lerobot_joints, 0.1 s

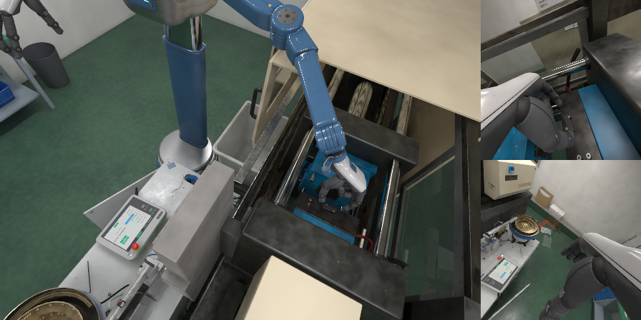R joints 101 28 -84 114 -114 93 -95, 678 15 1008, 0 0 -100, 100 0 0, 136, tips 21 -15 175, 30 148 177, 6 149 178, -18 150 173, -40 147 146. L joints 74 78 -94 39 69 -49 82, 564 1140 734, 24 4 -97, 17 -99 0, 45, tips 22 -20 176, 22 -112 178, 9 -62 106, -14 -57 94, -31 -55 85. Torso joints 941. Camera 1090 928 1545, -52 -18 -83, -46 88 10
{"right_j1.pos": 100.7, "right_j2.pos": 27.6, "right_j3.pos": -83.9, "right_j4.pos": 114.1, "right_j5.pos": -114.0, "right_j6.pos": 93.4, "right_j7.pos": -95.5, "right_grip.pos": 100, "right_thumb_x.pos": 21.2, "right_thumb_y.pos": -15.4, "right_thumb_z.pos": 175.3, "right_index_x.pos": 29.9, "right_index_y.pos": 148.5, "right_index_z.pos": 177.0, "right_middle_x.pos": 5.6, "right_middle_y.pos": 149.2, "right_middle_z.pos": 177.9, "right_ring_x.pos": -17.8, "right_ring_y.pos": 149.7, "right_ring_z.pos": 172.7, "right_little_x.pos": -39.9, "right_little_y.pos": 147.0, "right_little_z.pos": 145.9, "left_j1.pos": 73.6, "left_j2.pos": 77.7, "left_j3.pos": -94.0, "left_j4.pos": 39.4, "left_j5.pos": 69.5, "left_j6.pos": -48.5, "left_j7.pos": 81.9, "left_grip.pos": 33, "left_thumb_x.pos": 21.5, "left_thumb_y.pos": -20.4, "left_thumb_z.pos": 176.4, "left_index_x.pos": 21.6, "left_index_y.pos": -112.3, "left_index_z.pos": 177.8, "left_middle_x.pos": 8.6, "left_middle_y.pos": -62.0, "left_middle_z.pos": 105.8, "left_ring_x.pos": -14.1, "left_ring_y.pos": -56.8, "left_ring_z.pos": 94.1, "left_little_x.pos": -30.6, "left_little_y.pos": -55.3, "left_little_z.pos": 84.9, "t1.pos": 941.2}

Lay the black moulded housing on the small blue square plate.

{"right_j1.pos": 100.7, "right_j2.pos": 27.6, "right_j3.pos": -84.0, "right_j4.pos": 114.0, "right_j5.pos": -114.0, "right_j6.pos": 93.3, "right_j7.pos": -95.5, "right_grip.pos": 100, "right_thumb_x.pos": 21.2, "right_thumb_y.pos": -15.4, "right_thumb_z.pos": 175.3, "right_index_x.pos": 29.9, "right_index_y.pos": 148.4, "right_index_z.pos": 177.0, "right_middle_x.pos": 5.6, "right_middle_y.pos": 149.1, "right_middle_z.pos": 178.0, "right_ring_x.pos": -17.8, "right_ring_y.pos": 149.7, "right_ring_z.pos": 172.7, "right_little_x.pos": -39.9, "right_little_y.pos": 147.0, "right_little_z.pos": 145.9, "left_j1.pos": 72.7, "left_j2.pos": 77.0, "left_j3.pos": -94.0, "left_j4.pos": 38.4, "left_j5.pos": 70.0, "left_j6.pos": -47.8, "left_j7.pos": 81.8, "left_grip.pos": 33, "left_thumb_x.pos": 21.5, "left_thumb_y.pos": -20.6, "left_thumb_z.pos": 176.4, "left_index_x.pos": 21.6, "left_index_y.pos": -112.4, "left_index_z.pos": 177.8, "left_middle_x.pos": 8.6, "left_middle_y.pos": -62.0, "left_middle_z.pos": 105.9, "left_ring_x.pos": -14.2, "left_ring_y.pos": -57.7, "left_ring_z.pos": 94.0, "left_little_x.pos": -29.4, "left_little_y.pos": -55.1, "left_little_z.pos": 84.6, "t1.pos": 941.2}
